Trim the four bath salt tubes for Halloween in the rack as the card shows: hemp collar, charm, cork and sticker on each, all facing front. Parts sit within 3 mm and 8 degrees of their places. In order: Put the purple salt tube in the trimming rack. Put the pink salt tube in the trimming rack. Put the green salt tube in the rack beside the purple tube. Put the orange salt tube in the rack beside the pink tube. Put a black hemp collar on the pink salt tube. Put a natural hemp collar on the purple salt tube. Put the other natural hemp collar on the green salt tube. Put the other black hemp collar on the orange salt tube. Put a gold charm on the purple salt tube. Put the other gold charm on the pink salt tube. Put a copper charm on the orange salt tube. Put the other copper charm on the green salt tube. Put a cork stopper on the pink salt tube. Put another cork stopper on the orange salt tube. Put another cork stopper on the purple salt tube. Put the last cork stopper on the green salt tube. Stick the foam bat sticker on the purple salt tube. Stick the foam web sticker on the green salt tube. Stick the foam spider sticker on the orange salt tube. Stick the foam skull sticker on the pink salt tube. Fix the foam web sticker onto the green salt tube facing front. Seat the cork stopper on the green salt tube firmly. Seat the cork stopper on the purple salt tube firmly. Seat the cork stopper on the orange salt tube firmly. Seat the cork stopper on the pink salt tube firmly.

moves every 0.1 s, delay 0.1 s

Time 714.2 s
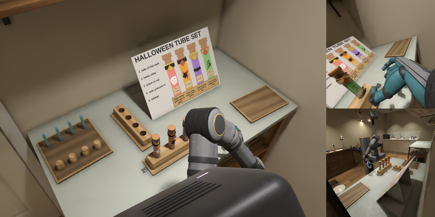C548 R565717414426530561566513574034t513507593i513572594m505536562e535641361

R500500501t499501499i500498498
Rt500508497i501492497
Rt501513497i501488498
Ri501489499
Rt501510499i501489500
Rt501507500i502488500
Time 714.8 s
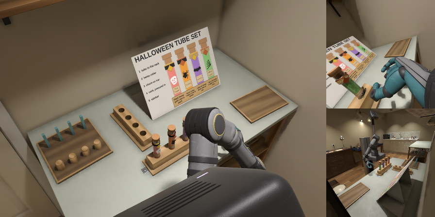C548 R565717414427530561566513574019t514517591i514561592m505536562e535641361

Ri501495500
Rt501504500i501495500
Rt500506500i500497500
Rt499496499i500497499m500500499
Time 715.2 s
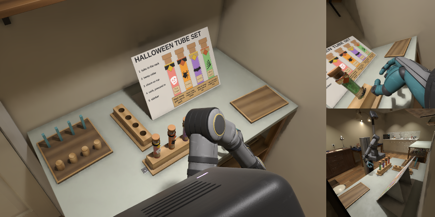C548 R565717414427530561566513574007t515524591i515552592m505536562e535641361

Rt500497500i500498500m500501500
Rt500501500m500500501
Rt500503500m500500501
Rt500504500
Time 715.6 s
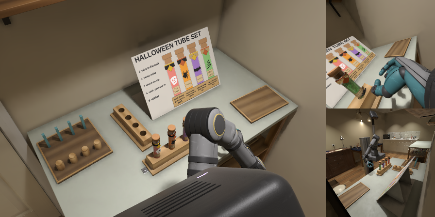C548 R565717414427530561566513574007t515524591i515550592m505537562e535641361

Rt500500499
Rt500502499i500497499m500500498
Rt500501500i500500499m500500499
Rt500501500i500499499
Rt500502499i500499499m500500499
Rt501500500i500500501m500500501
Rt500502500i500498500m500500499
Rt500501501i500501501m500500501
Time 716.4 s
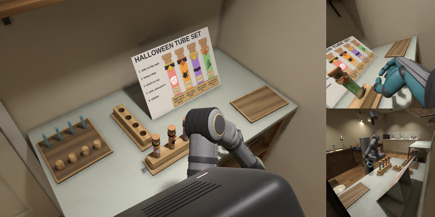C548 R565717414427530561566513574001t515529590i515548591m505536561e535641361

Ri500501500
hold
hold
Rm500499500
Rm500500501
hold
Rm499500501
hold
hold
hold
Rm500499501
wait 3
Rm500501502
hold
hold
Rm500501502
hold
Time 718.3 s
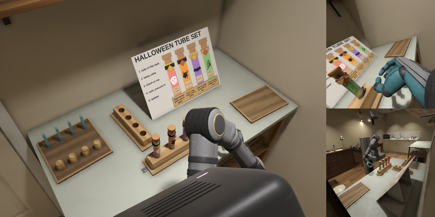C548 R565717414427530561566513574001t515529591i515549592m505536566e535641361

hold
Rm500500501
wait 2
Rm500499504
hold
Rm500499504
Rm500499504
Rm500499504
Rm500499505
Rm500499505
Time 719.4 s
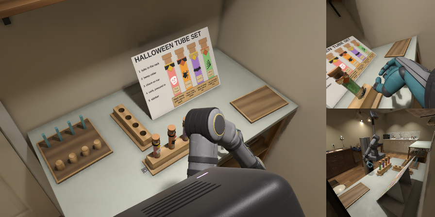C548 R565717414427530561566513574000t515529591i515549592m505534573e535641361

Rm500500505
Rm500498503
Rm500498503
Rm500498504
Rm500500504
Rm500500505
Rm500501505
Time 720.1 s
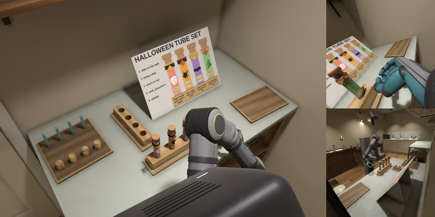C548 R565717414427530561566513574000t515529591i515549592m505532584e535641361

Rm499501505
Rm499501505
Rm499502505
Rm500502504
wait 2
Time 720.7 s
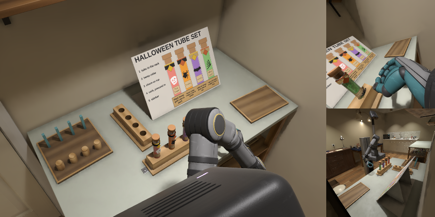C548 R565717414427530561566513574000t515529591i516549592m504533591e535641361

R494503502498500496500t500494501i499506500m501500479
R488506505497499493500t499489500i498511500m501503472
R480509508495498489500t498487500i498513500
R476510511494497487500e474496497
R473510512493497485500
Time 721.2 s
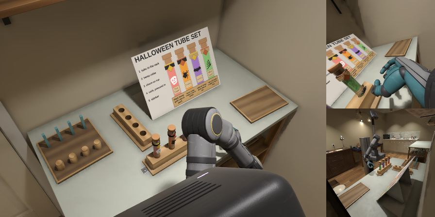C548 R563718415428534560566512574010t515523591i514556592m505534568e532640361

R472510513493497485500m500501499
R473510512493498486500
R475510511494498488500
R480510511496498491500
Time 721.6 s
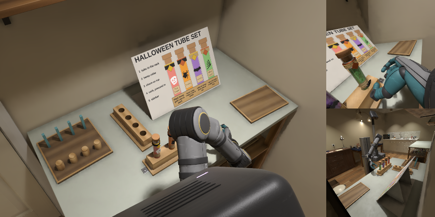C548 R555723419433550554565507575021t513516591i513563592m505537563e524638359

R484509510
R490506507499499497500
R494504504
hold
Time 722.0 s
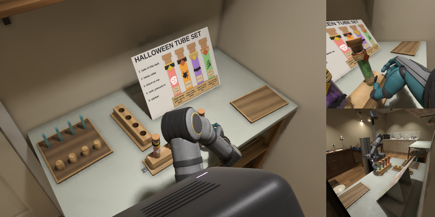C548 R549726421436557551565504576021t513516591i513563592m505537563e519638358

hold
hold
R499501502500501500500
R498502503500502500500
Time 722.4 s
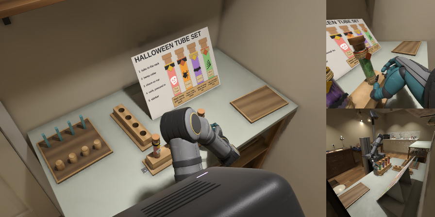C548 R549726422436558551565504576021t513516591i513563592m505537563e519639358

R496503504
R496504504
R496504504
R496504503
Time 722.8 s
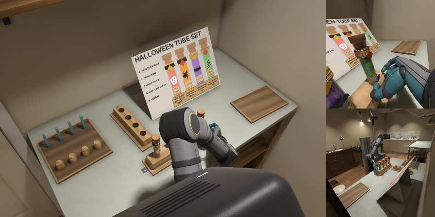C548 R548727423437558552566504575021t513516591i513563592m505537563e518639358

hold
R499502502
hold
hold
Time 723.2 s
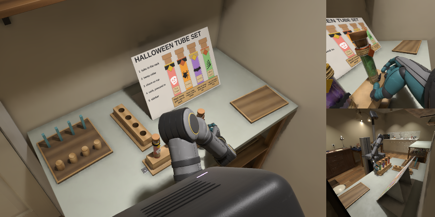C548 R547728423437558552566504575021t513516591i513563592m505537563e518640359

hold
hold
R499500500500495500500
R498499500500490500500
R498499500500490500500
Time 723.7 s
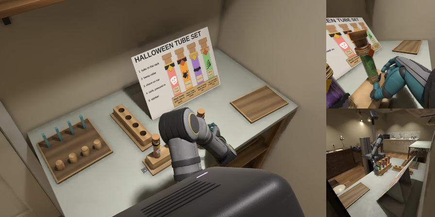C548 R547728424436558551565504576021t513516591i513563592m505537563e518640359

hold
hold
hold
R500500500
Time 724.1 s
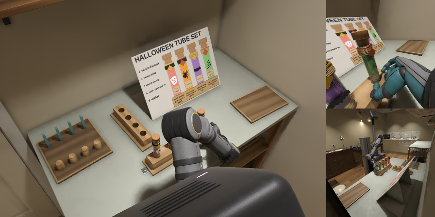C548 R547728423432558546559504581022t513516591i513563592m505537563e520641360

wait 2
Rt501505500i501495500
hold
Ri501495500
Ri500495500
Rt500502500i500495500
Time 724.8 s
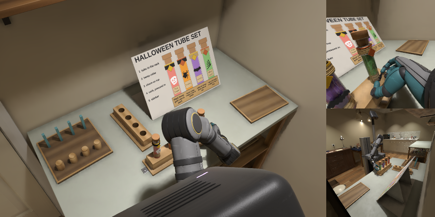C548 R547728423432558546559504581015t514520591i514559592m505537563e520641360

Rt500501500i499500500
Rt500500499i501497499m500500499
Rt500501499i500497499m500500497
Ri500498500m500499500
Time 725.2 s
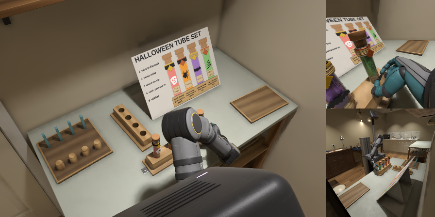C548 R547728423432558546559504581012t514521591i514556592m505537563e520641360

Rt501504500i501495500m500500501
Rt501504500i500501500
Rt501504500i500501500
Rt500501499i500499499
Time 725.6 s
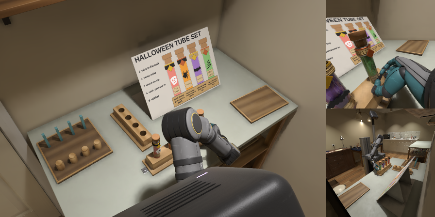C548 R547728423432558546559504581008t514524590i515552592m505536562e520641360

Rt500501499i500496499m500500497
Ri500497499
Ri500498500
Rt500502500i500498500m500500497
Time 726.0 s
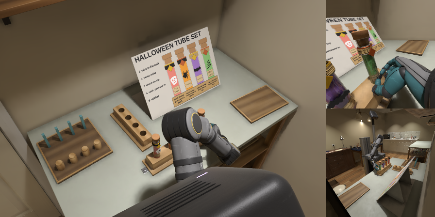C548 R547728423432558546559504581007t514525590i515552591m505537560e520641360

hold
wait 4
R499499501
R500499500
R500498500e497501500
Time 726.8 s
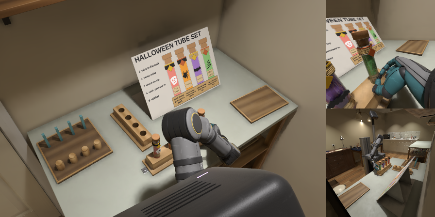C548 R547728423432558546559504581007t514525590i515551591m505537557e520641360

R501498500
R501497500
R501496500t501502499i500498499
R502495499
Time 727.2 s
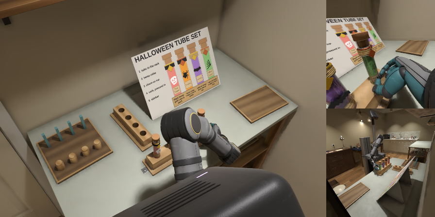C548 R547727423432558546559504581006t514525590i515551591m505537557e519641360

R502494497
R503494497t500501500i500498500
R504495497
R503497498
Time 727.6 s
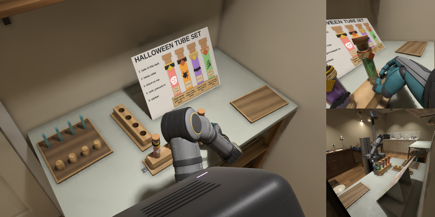C548 R548726422433558546559504581003t515527589i515549591m505537557e519640359

Rt500504501i500497501m500500505
Ri500496501
Rt500504501i500496501
Rt500504500i501495499
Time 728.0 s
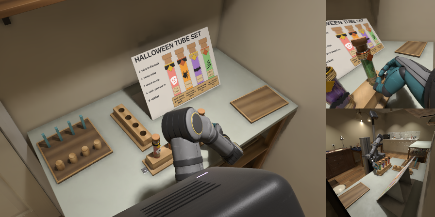C548 R548725422432558546559504581000t515530590i515546592m505536561e520639359

R499500501t500504500
Rt500504500
Rt500504500i500499500
R502499500500500501500t500497500i499506500
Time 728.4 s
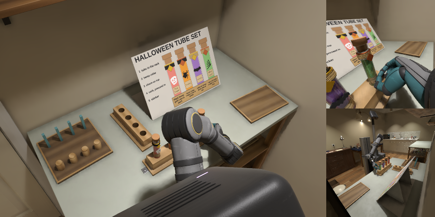C548 R548725422432558546559504581000t515533591i516543592m505537562e520639359

R509495497501501503500t500491500i498511500
R516493494502501505500t500486500i498515500
R522492491502502507500t499482500i498516500
R524493490503501507500t497485500i498515500
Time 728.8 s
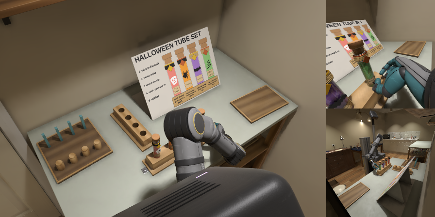C548 R551724421431555547559505581009t514524591i514555592m505537562e521639359

R525493490503502508500t498490500
R523493491503501507500
R516495493
hold
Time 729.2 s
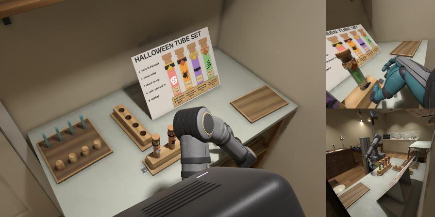C548 R557722419428549550560507580027t512512591i513567592m505537562e527640360

hold
hold
hold
R495500497501496502500t500497501i500503501
R491501494503492505500t500492506i500509507
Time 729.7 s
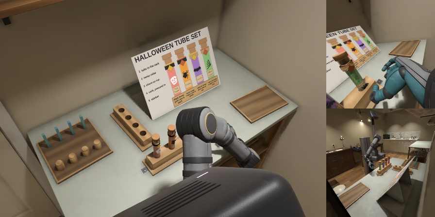C548 R559721418427547550560508580028t512512591i513567592m505537562e529640361

R486502490505487507500t501488511i500513513
R483503489506485509500t499485512i500514511e511516510
R482503491506486508500t500489508
R482504494504488507500t501493503
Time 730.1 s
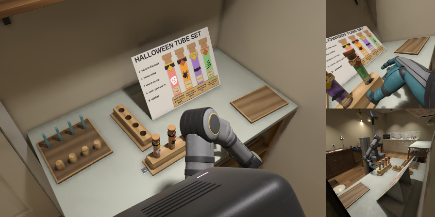C548 R555721415419539543549507587050t513497604i513583604m505537562e532642362

R483504499t500498500
R484504503
R485505505501498501500
R486504506
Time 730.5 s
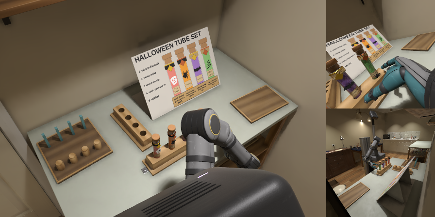C548 R550722414414534537542507591055t513493604i513585605m505537562e533646364

R490503505
hold
hold
hold
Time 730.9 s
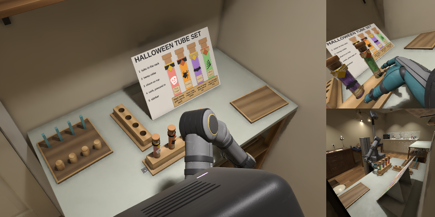C548 R547723415413534536541506591055t512493604i513585605m505537562e532646364

hold
R499502500
R499503499
R499504499
R499504499
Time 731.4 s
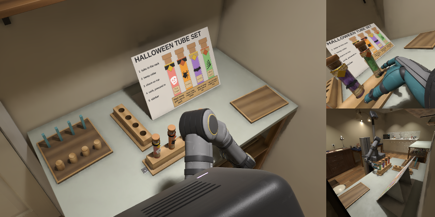C548 R547724415413534536541506591055t512493604i513585605m505537562e532646365

R499503498
R498502498
R498501497
R498500497
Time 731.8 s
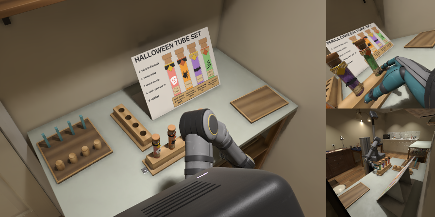C548 R546725414413534536541507591055t512493604i513585605m505537562e532647365

R499500497
hold
hold
hold
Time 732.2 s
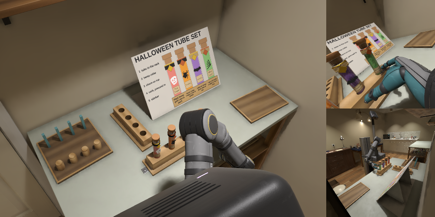C548 R546725414413534536541506591055t512493604i513585605m505537562e532647365

hold
R501499500500498500500
R502497499500495501500
R505496498500491502500
R506496497501487503500
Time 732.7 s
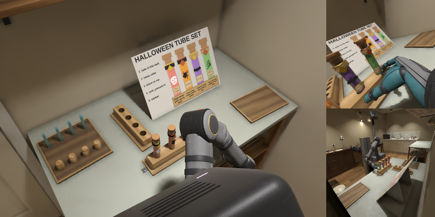C548 R546725413412533534538507592055t512493604i513585605m505537562e532647365

R509497496501483504500
R510498495502478505500
R511499496502475505500e534519505
R511500496502474505500e540517501
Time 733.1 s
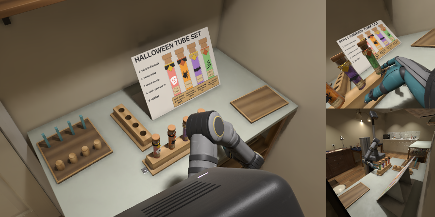C548 R549724412406529519521506597055t512493604i513585605m505537562e537651367

R510501498502476504500e540514498
R508502499501478503500e535514497
R506501501500482502500e526512497
R504501502500486501500e520511498
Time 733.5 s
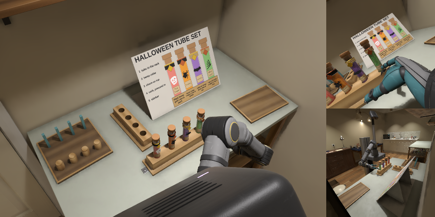C548 R551724410403525497498505600055t512493604i513585605m505537562e548656367

R503501502500491501500
R501501501500495500500
hold
hold
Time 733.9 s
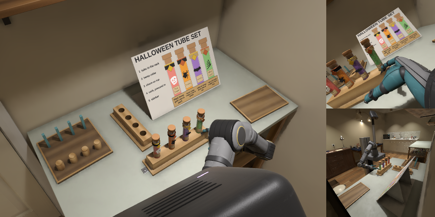C548 R552724410404524485486505599055t512493604i513585605m505537562e553659366

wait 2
R500501500
R500502500
R500503501
R500503501
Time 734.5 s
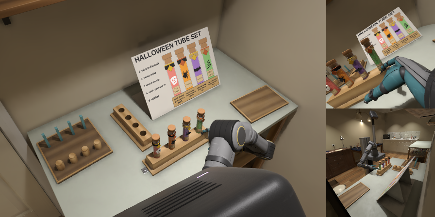C548 R552725410404524484485505599055t512493604i513585605m505537562e553659366

hold
R500502500
hold
R499501500
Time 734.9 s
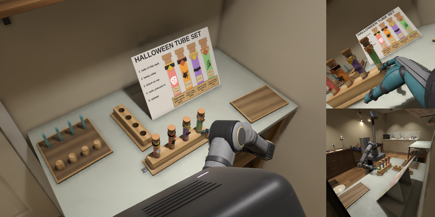C548 R553726410404524484485505599055t512493604i513585605m505537562e553660367

R499501500
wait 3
Ri500501500
hold
hold
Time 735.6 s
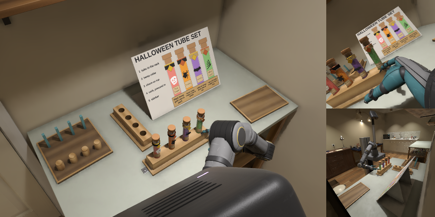C548 R552726410404524484485505599055t512493604i513585605m505537562e553660367

hold
R499501501
Re504499498
hold
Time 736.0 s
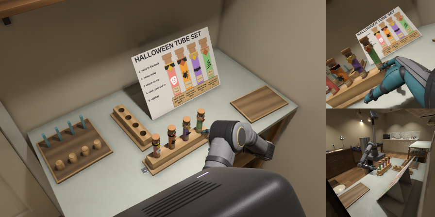C548 R552726410404524484485505599055t512493604i513585605m505537562e553660367

Ri499500500
hold
R499499500e504497498
R499498500e504495497
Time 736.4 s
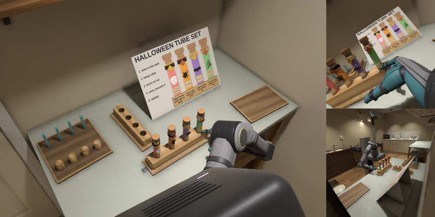C548 R552726411404524484485505599055t512493604i513585605m505537562e554660366

R500496500
R500495499
R501494499
R502494498
